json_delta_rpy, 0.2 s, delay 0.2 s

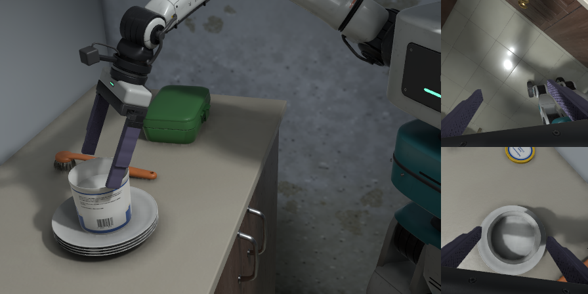R 622 -347 148, 42 0 -91, 0 -100 0, 128. L 419 335 301, 0 0 -100, 0 -100 0, 128. Camera 850 528 669, -42 -76 -49, -87 49 -3

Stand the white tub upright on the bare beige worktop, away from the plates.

{"right": {"position": {"x": 2.5, "y": 0.4, "z": -7.3}}}
